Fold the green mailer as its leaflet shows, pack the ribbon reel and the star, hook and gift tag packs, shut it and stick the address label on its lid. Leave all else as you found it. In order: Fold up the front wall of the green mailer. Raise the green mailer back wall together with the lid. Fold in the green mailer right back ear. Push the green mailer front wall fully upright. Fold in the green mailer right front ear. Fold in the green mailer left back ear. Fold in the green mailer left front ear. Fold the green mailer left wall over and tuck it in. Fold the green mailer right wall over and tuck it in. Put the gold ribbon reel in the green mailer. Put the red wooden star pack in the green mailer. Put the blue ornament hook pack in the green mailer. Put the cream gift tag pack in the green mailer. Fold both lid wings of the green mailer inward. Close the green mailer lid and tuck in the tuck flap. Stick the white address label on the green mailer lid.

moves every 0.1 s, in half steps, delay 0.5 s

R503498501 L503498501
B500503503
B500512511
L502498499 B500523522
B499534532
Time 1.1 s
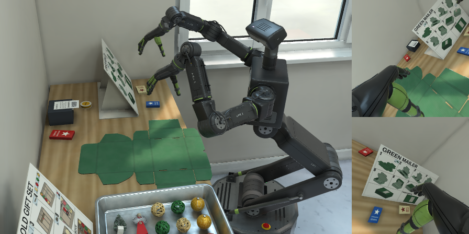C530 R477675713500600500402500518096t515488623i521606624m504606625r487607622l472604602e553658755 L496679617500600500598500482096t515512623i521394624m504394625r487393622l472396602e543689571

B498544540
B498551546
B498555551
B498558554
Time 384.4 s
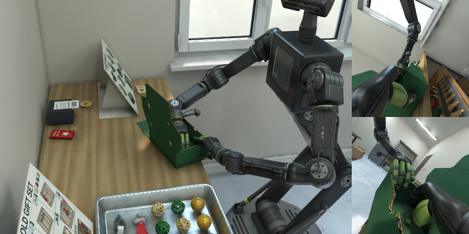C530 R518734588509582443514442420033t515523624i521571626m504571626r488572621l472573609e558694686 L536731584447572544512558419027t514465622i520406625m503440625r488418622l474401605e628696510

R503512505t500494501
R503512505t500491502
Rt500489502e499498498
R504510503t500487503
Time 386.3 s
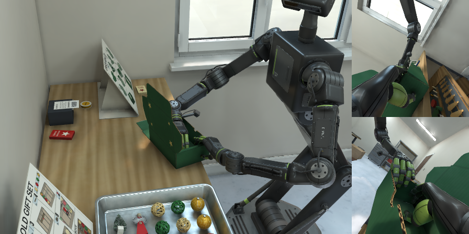C530 R517735589509581442514442420036t515528624i521587627m504571626r488572621l472573609e558693686 L536731584447572544512558419027t514466623i520406625m504440625r488418622l474401605e628696510

Ri500512498
Ri501512498
hold
hold
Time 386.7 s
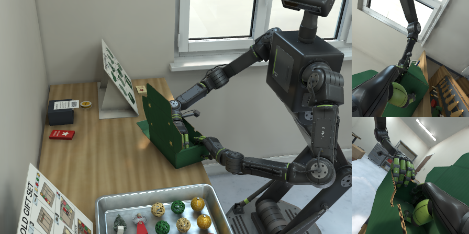C530 R517735589509581442514442420038t516528624i521592625m504571626r488572621l472573609e558693686 L536731584447572544512558419027t514466623i520406625m504441625r488418622l474401605e628696510

L501486502499500498500t500497499m500499500
L501476502498498496500t499500500m500499500
L500464500496498491500t500502500i500498500m500498500r500498500l500498499
L499458498493496486500t500504500i500495500m500496500r500495500l500497498e470446463
L498458496493496481500t500514501i500494500m500487500r500493500l499493496
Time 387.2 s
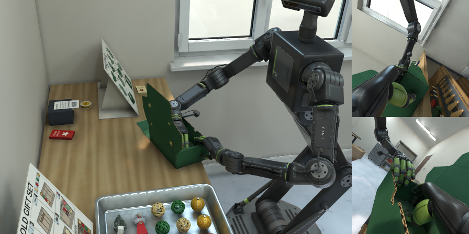C530 R517735589509581442514442420038t516530623i520594625m504571626r488572621l472573609e558694686 L536731584447572544512558419027t514466623i520406625m504442625r488418622l474401605e628696510

L500462496494496479500t500515501i501499500m500484500r500498500l499497498
L501472497495496480500t501513501i501505500m500485500r500503500l499500501
L501480497495496487500t501507500i501509500r500507500l500505503
L502490499496498493500t501504500i500509500l500506503
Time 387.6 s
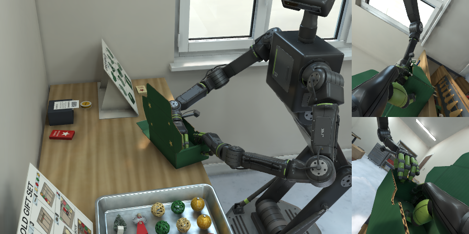C530 R517735589509581442514442420038t516530623i520594625m504571626r488572621l472573609e558694686 L536727584449575542514556418029t514467623i520406625m504440625r488418622l473400605e626692507

Li500509500l500507503
Li500509500l500506503
Li500508500l500505502
Lt500496500i500506500m500506500r500506500l500506502
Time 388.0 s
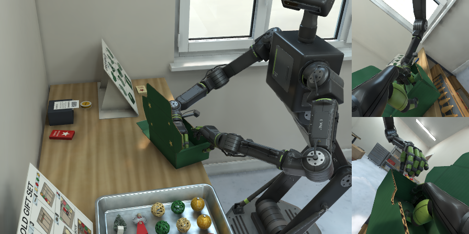C530 R517735589509581442514442420038t516530623i520594625m504571626r488572621l472573609e558694686 L536719583460584536525548416053t514482624i521405625m504423625r488415622l472396603e620681501

L500494500500500496500t500490500i500512500m500512500r500512500l500511501
L499492498500498491500t500490500i500512500r500512500l500513500
L498488496498498487500t500491500i500511500m500505500r500506499l500510500
L500488496497498481500t500499500i500504500m500503500r500503499l500511500
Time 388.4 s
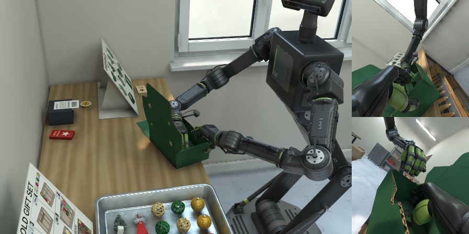C530 R517735589509581442514442420038t516530623i520594625m504571626r488572621l472573609e558694686 L536719582461585535527547416051t515485624i521417625m504421625r488419622l473407608e618679500

L499488494496496479500t500499500i500503500l500505500
L500490491496496479500t500499500i500501500m500501500r500501500l500507500
L499494489497496481500t501485496i500508498m501504498
L499498489498494483500t500496500i500502500m500501500e487484497
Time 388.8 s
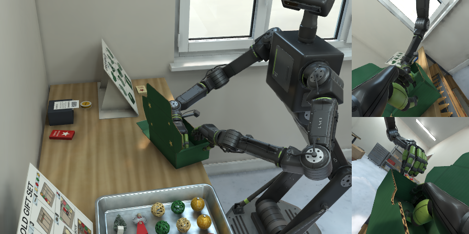C530 R517735589509581442514442420038t516530623i520594625m504571626r488572621l472573609e558694686 L536718582465587535530545416031t515476624i521430625m504432625r488431622l473421609e618678500

L499502494498496487500t501486496i500507498m500504499
L501506497499498494500t499507502i500496501m500498501
hold
hold
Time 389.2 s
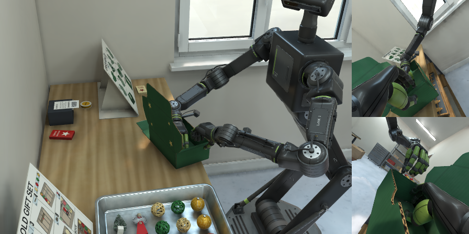C530 R517735589509581442514442420038t516530623i520594625m504571626r488572621l472573609e558694686 L536716580478592532538538416026t515474624i521433625m504433625r488433621l473429609e614674499

Lt500504501i500498501
hold
hold
L499500503
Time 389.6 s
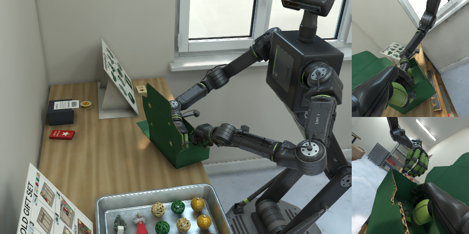C530 R517735589509581442514442420038t516530623i520594625m504571626r488572621l472573609e558693686 L536717579484594531543534417015t515466623i521437624m504435625r488433621l473431609e612672499

L497504504
L498506505
L500506504
L500504504
L501504502
L503504501
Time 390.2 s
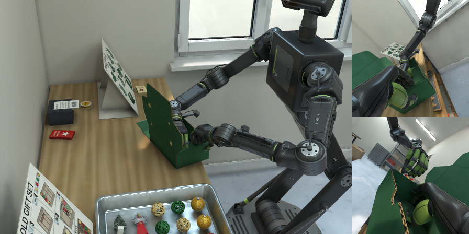C530 R517735589509581442514442420038t516530623i520594625m504571626r488572621l472573609e558693686 L536717579484594531543535417025t515473624i521433626m504434625r488433621l473431609e612673499

L502506499
L504506498
L504508498
L504508498
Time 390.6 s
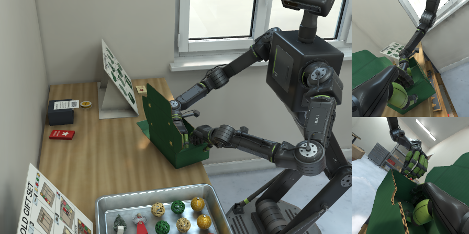C530 R517735589509581442514442420038t516530623i520594625m504571626r488572621l472573609e558693686 L536719579484594531543535417025t515473624i521433626m504434625r488433621l473431609e612674500

L504508498
hold
Li500502499m500502501
hold
